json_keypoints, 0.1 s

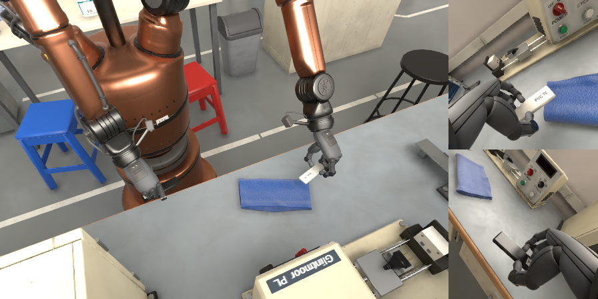R 480 -18 65, -4 14 -99, 98 21 -1, 12, tips 14 22 91, 15 55 92, 5 38 52, -8 36 47. L 582 382 57, 7 -24 -97, -96 -27 0, 12, tips 14 -22 91, 15 -55 92, 5 -38 53, -8 -36 47. Camera 881 20 670, -59 21 -78, 38 92 -4
{"right": {"points": [484.9, -34.6, 183.9, 464.8, -21.5, 65.3, 496.0, -14.7, 65.0], "thumb": [14.1, 21.7, 90.8], "index": [14.5, 55.0, 91.9], "middle": [5.3, 37.7, 52.5], "ring": [-8.5, 35.9, 46.5]}, "left": {"points": [573.0, 411.1, 173.3, 566.3, 377.6, 57.2, 597.0, 386.1, 57.3], "thumb": [14.4, -21.6, 91.3], "index": [14.9, -54.5, 92.0], "middle": [5.3, -37.6, 52.9], "ring": [-8.2, -35.7, 46.5]}}

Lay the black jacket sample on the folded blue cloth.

{"right": {"points": [481.6, -6.7, 185.6, 469.2, 8.1, 66.8, 489.1, 10.4, 66.7], "thumb": [14.0, 24.1, 88.8], "index": [15.5, 48.7, 89.2], "middle": [5.3, 37.7, 52.4]}, "left": {"points": [581.4, 391.6, 173.8, 575.3, 360.2, 57.7, 595.2, 362.5, 57.8], "thumb": [14.4, -25.8, 89.4], "index": [15.8, -48.6, 89.7], "middle": [5.3, -37.6, 52.8], "ring": [-8.2, -35.8, 46.4]}}
